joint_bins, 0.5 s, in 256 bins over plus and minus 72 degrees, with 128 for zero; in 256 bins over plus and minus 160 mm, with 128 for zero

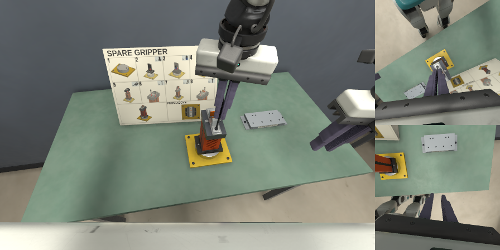R joints 97 83 -90 128 -85 95 -131, 335 -349 1003, 0 0 -100, -6 -100 0, 24. L joints 117 -3 -104 83 -61 80 66, 396 -82 1058, 0 0 -100, 24 97 0, 4. Torso joints 400. Base. Head 0 54. Camera 143 0 1359, 58 0 -81, 0 -100 0

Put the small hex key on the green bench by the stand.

128 128 128 128 128 128 128 49 130 128 126 128 130 127 144 0 128 128 128 128 128 128
